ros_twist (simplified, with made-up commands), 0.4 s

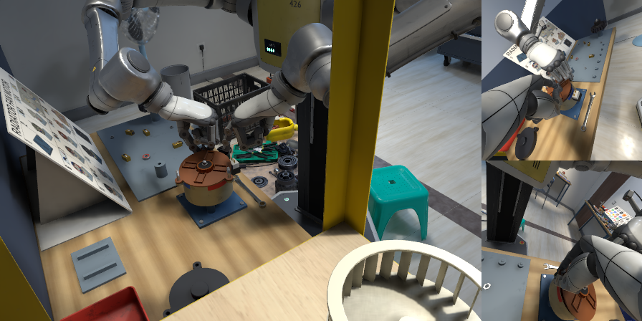R 521 101 95, -3 2 -100, -79 62 4, 0, tips 17 39 134, 18 61 135, 7 47 74, -11 45 65. L 488 237 129, 0 0 -100, -57 82 0, 0, tips 27 -85 102, 31 -118 131, 5 -44 71, -11 -41 64. Base. Camera 930 704 553, -53 -63 -56, -72 69 -8

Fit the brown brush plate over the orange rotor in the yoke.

right_twist: {linear: {x: -0.002, y: 0.000, z: -0.006}, angular: {x: 0.00, y: 0.00, z: 0.00}}
right_gripper: {position: 0.000}
right_thumb: {thumb_x: 0.000, thumb_y: 0.000, thumb_z: 0.000}
right_index: {index_x: 0.000, index_y: 0.000, index_z: 0.000}
right_middle: {middle_x: 0.000, middle_y: 0.000, middle_z: 0.000}
right_ring: {ring_x: 0.000, ring_y: 0.000, ring_z: 0.000}
left_twist: {linear: {x: 0.000, y: 0.002, z: 0.015}, angular: {x: 0.00, y: 0.00, z: 0.00}}
left_gripper: {position: 0.000}
left_thumb: {thumb_x: 0.000, thumb_y: 0.000, thumb_z: 0.000}
left_index: {index_x: 0.000, index_y: 0.000, index_z: 0.000}
left_middle: {middle_x: 0.000, middle_y: 0.000, middle_z: 0.000}
left_ring: {ring_x: 0.000, ring_y: 0.000, ring_z: 0.000}
cmd_vel: {linear: {x: 0.000, y: 0.000}, angular: {z: 0.000}}
